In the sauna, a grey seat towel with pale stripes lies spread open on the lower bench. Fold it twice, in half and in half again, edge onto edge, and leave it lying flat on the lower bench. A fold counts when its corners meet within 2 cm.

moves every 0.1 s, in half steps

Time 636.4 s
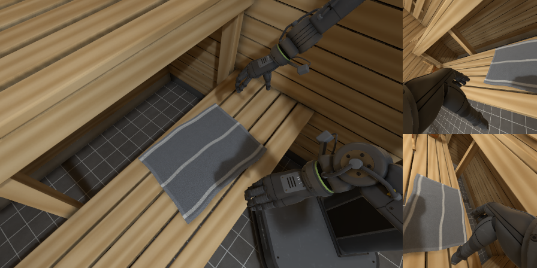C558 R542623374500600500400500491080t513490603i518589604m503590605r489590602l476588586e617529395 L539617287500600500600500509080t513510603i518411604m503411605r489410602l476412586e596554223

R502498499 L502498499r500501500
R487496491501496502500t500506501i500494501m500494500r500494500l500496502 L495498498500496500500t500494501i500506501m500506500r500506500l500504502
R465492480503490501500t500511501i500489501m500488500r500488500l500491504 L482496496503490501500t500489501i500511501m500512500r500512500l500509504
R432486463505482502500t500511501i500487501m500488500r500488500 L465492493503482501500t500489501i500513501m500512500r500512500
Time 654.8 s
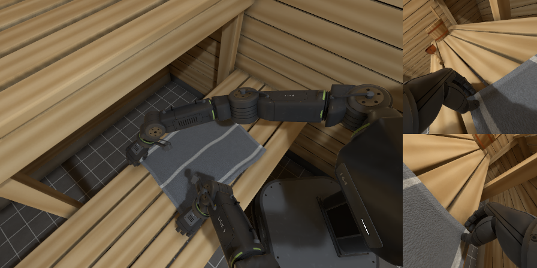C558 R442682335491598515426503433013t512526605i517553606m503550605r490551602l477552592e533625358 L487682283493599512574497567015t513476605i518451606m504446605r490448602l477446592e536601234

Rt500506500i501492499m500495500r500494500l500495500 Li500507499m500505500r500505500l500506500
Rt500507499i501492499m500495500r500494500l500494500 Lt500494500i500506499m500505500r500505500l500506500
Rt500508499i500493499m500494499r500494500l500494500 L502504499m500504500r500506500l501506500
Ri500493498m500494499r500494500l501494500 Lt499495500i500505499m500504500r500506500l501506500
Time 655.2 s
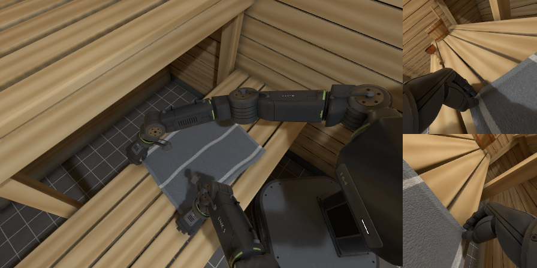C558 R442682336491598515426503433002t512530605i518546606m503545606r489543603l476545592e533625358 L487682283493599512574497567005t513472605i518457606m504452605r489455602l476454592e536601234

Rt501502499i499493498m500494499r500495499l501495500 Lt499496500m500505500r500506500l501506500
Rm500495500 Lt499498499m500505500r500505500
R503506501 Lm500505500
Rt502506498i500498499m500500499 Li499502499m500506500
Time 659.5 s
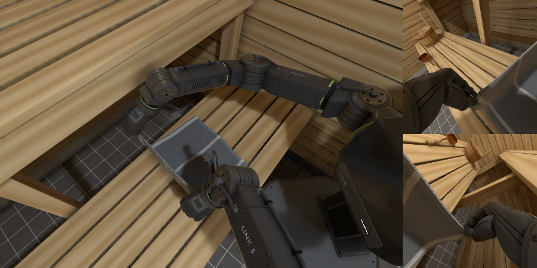C558 R450640343479596520429499430000t512537604i518544606m503540605r489538602l477540592e539610379 L497641292503594535583478551000t512471605i518459605m503458605r489462603l477460592e542574219

R597556594511504483500t502512495i499490496m501496498 L598552591513510495500t502487496m501503499e486520548
R594566591511506481500t502513495 L594562587514510497500t502486496i499508497e483530551
R590576589511506481500i499490496m500496498 L590572584514510497500t502484495i499509497e480548548
R586580584511506481500 L586578580514510497500t502483494i499510496m500503498e479560551
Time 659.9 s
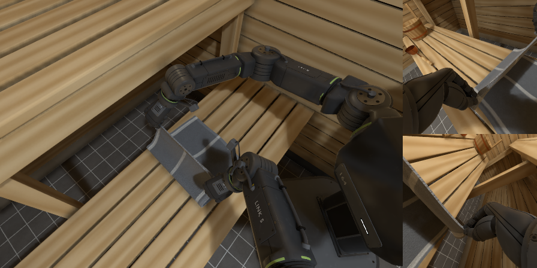C558 R462649355486596525428508431000t512537604i518544606m504540605r489538602l477540592e550612392 L510649304506591540585474546000t512471605i517458605m504458605r489462603l477460592e540578227

R577580575509504482500 L579578572514510497500t503481493m500504498
R567574565508504485500 L569572561513508495500
R552560550507504487500 L553558547512506496500e488560529
R539546536506504490500 L538544535508504498500
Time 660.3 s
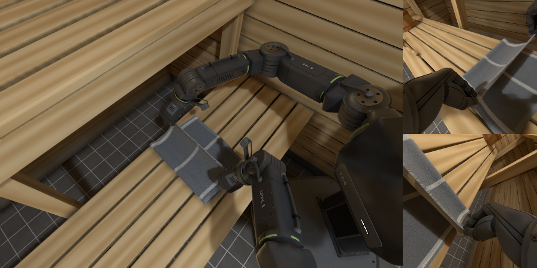C558 R474661367495595530427517434000t512538604i518544606m504539605r489538602l477540592e559614399 L521661315510588547586469540000t512470605i518458605m504459605r489462603l477460592e537587234

R524528521 L523526519
L512512510503502501500
L505504502
Rt501508497i499492497m500497499 Lt502484494i499510496m500503498
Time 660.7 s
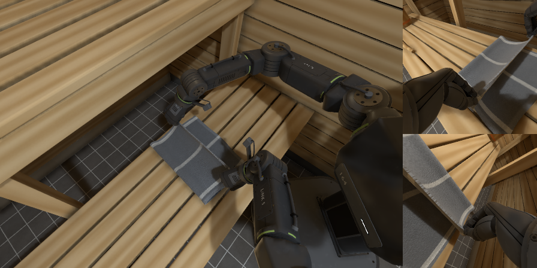C558 R476664369497595531427519435000t512537604i518544606m504539605r489538602l477540592e561614400 L523663317510587548587468539000t512470605i518458605m504459605r489462603l477460592e537591235

Rt501504498i500494498m500498499 Lt502489496i499507497m500502499
Lt501490497
hold
Ri499495498
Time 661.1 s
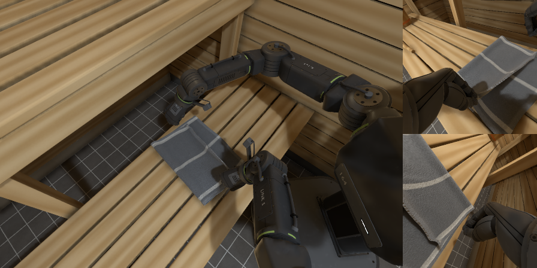C558 R476664369498595531427520435000t513537604i518542606m503539605r489538602l477540592e561614400 L523664317511587548587468539000t512469605i517464603m503458605r489462603l477460592e537591235

R502498499t501507498i499495498
Rt501508498i499494498m500497499
Rt501510496i499493497m500499498r500502500
Rt501509497m500500499r500504500l500504500
Rt501506498i499494498
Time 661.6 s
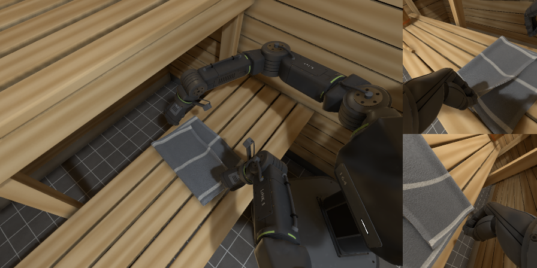C558 R476664369498595531427520435000t512538603i518543606m503540605r489540602l477541592e561614400 L523664317511587548587468539000t512470605i517464603m503458605r489462603l477460592e537591235

Rt502511495i498491496m501498498
Rt501502500i499496499m501500500
Rt501501500i500497499
Rt501501499
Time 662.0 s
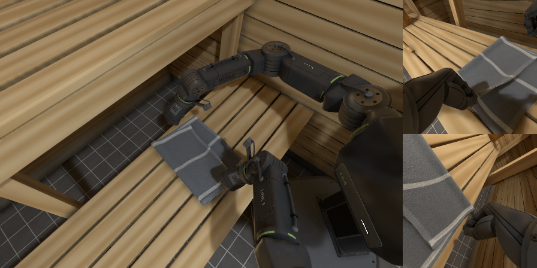C558 R476664369498595531427520435000t512537604i518544606m504542605r489542602l477544592e561614400 L523664317511587548587468539000t512470605i517464603m503458605r489462603l477460592e537591235

R507502501496500500500t500499499i500499499m499501500r500502501l499502500
R517512507487502502500t500491500i501508501m499510501r500508501l499508501
R531524513477506503500t500483501i501516501m500514501r500517501l499515500
R546536519468510503500t500482501i500517501m500516500r500514500l500515500
